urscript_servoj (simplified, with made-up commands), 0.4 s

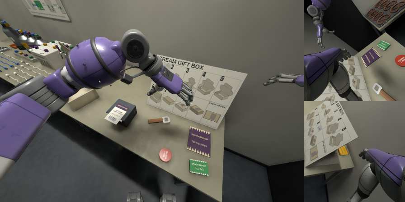R joints 82 106 -62 102 110 -47 -28, 408 -508 231, 5 -8 -100, 95 32 2, 96, tips 15 -37 106, 21 130 107, 4 131 108, -13 130 105. L joints 95 25 -65 108 88 -74 -35, 421 -64 221, 18 -6 -98, 31 95 0, 96, tips 15 30 112, 21 -124 112, 4 -125 114, -12 -125 109. Torso joints 442. Base. Head 0 50. Camera 159 -1 522, 64 0 -77, 0 -100 0
right: servoj([1.4256, 1.8469, -1.0899, 1.7776, 1.9144, -0.8167, -0.4905])
right: rq_move(0)
right: set_thumb([0.015, -0.037, 0.106])
right: set_index([0.021, 0.130, 0.107])
right: set_middle([0.004, 0.131, 0.108])
right: set_ring([-0.013, 0.130, 0.105])
left: servoj([1.6573, 0.4359, -1.1294, 1.8836, 1.5425, -1.2907, -0.6024])
left: rq_move(0)
left: set_thumb([0.015, 0.030, 0.112])
left: set_index([0.021, -0.124, 0.112])
left: set_middle([0.004, -0.125, 0.114])
left: set_ring([-0.012, -0.125, 0.109])
set_torso([0.442])
set_base([0.000, 0.000, 0.0000])
set_head([-0.0011, 0.8710])

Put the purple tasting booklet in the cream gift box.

right: servoj([1.4255, 1.8481, -1.0891, 1.7807, 1.9127, -0.8162, -0.4877])
right: set_thumb([0.014, -0.037, 0.106])
right: set_index([0.021, 0.129, 0.107])
right: set_middle([0.004, 0.130, 0.108])
right: set_ring([-0.012, 0.130, 0.105])
left: servoj([1.6567, 0.4379, -1.1286, 1.8853, 1.5432, -1.2906, -0.6028])
left: set_thumb([0.015, 0.031, 0.112])
set_base([0.000, -0.009, 0.0073])
set_head([0.0010, 0.8703])
